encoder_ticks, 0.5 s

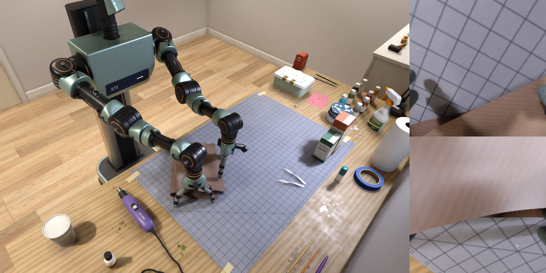R joints 66 -13 31 -10 -92 -47, 706 -121 17, 10 -7 -99, 54 84 -1, 125, tips 0 -71 145, 12 72 146, -12 70 146. L joints 62 -14 41 -9 -106 126, 664 105 30, -2 4 -100, 43 -90 -4, 124, tips 0 71 146, 12 -70 147, -12 -70 147. Torso joints 551. Camera 1114 -515 916, -49 52 -70, 70 71 4
2804,1903,2396,1932,996,1514,125,0,-71,145,12,72,146,-12,70,146,2757,1887,2514,1949,847,3477,124,0,71,146,12,-70,147,-12,-70,147,551

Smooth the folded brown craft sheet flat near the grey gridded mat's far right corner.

2811,1902,2375,1928,1002,1515,122,0,-71,145,12,64,148,-12,70,146,2762,1894,2472,1955,885,3473,124,0,71,146,12,-70,147,-12,-70,147,551
